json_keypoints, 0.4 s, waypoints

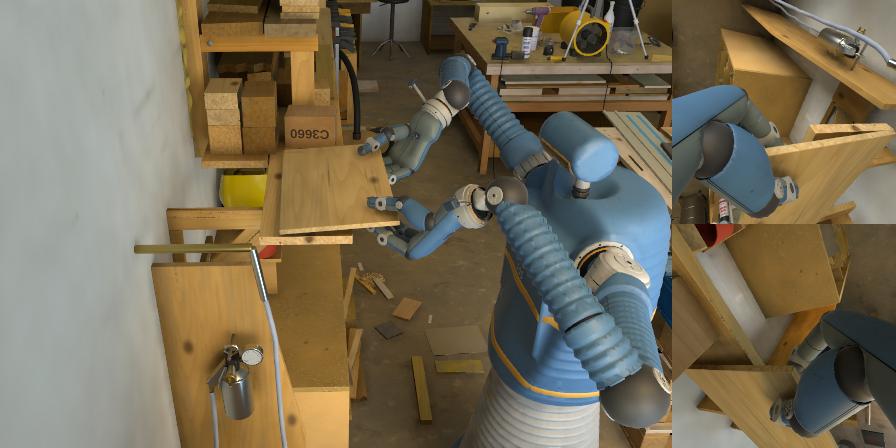R 579 -81 649, 81 57 8, 10 -1 -99, 6, tips 28 60 198, 37 93 200, 7 90 199, -22 87 193. L 577 225 649, 74 -67 7, -10 0 99, 6, tips 27 -57 197, 37 -89 200, 7 -87 199, -22 -84 192. Camera 707 1497 1353, -3 -87 -50, -100 3 0
{"right": {"points": [480.8, -149.6, 639.1, 577.2, -80.5, 661.4, 579.8, -80.7, 635.9], "thumb": [27.7, 59.9, 198.0], "index": [36.7, 92.5, 199.6], "middle": [7.1, 90.1, 198.8], "ring": [-21.6, 86.5, 192.5]}, "left": {"points": [488.8, 305.8, 640.7, 576.0, 225.1, 662.2, 578.6, 225.2, 636.6], "thumb": [27.5, -56.8, 197.5], "index": [37.0, -89.5, 199.9], "middle": [7.1, -87.2, 198.9], "ring": [-21.9, -83.9, 192.1]}}

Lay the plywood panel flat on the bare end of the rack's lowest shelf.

{"right": {"points": [482.8, -149.1, 628.6, 578.9, -80.2, 651.3, 581.6, -80.3, 631.5], "thumb": [26.4, 89.9, 186.0], "index": [36.1, 72.5, 191.8], "middle": [8.1, 81.5, 195.1], "ring": [-20.8, 83.7, 191.6]}, "left": {"points": [491.3, 305.0, 629.6, 578.0, 224.4, 651.5, 580.7, 224.4, 631.7], "thumb": [25.4, -87.8, 185.5], "index": [36.1, -68.6, 191.3], "middle": [7.3, -80.7, 196.3], "ring": [-21.3, -83.1, 191.6]}}
